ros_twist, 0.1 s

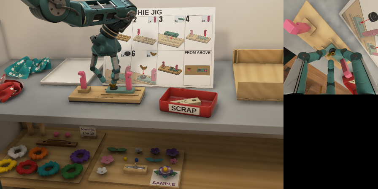R 458 -185 78, 0 0 -100, 37 -93 0, 29, tips 0 -23 152, 20 11 153, -19 11 152. Camera -575 -635 541, 86 28 -43, 28 -96 -6

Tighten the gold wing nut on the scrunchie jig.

twist: {linear: {x: -0.003, y: -0.001, z: -0.005}, angular: {x: 0.00, y: 0.00, z: 0.00}}
gripper: {position: 0.028}
thumb: {thumb_x: 0.000, thumb_y: 0.000, thumb_z: 0.000}
index: {index_x: 0.000, index_y: 0.000, index_z: 0.000}
middle: {middle_x: 0.000, middle_y: 0.000, middle_z: 0.000}
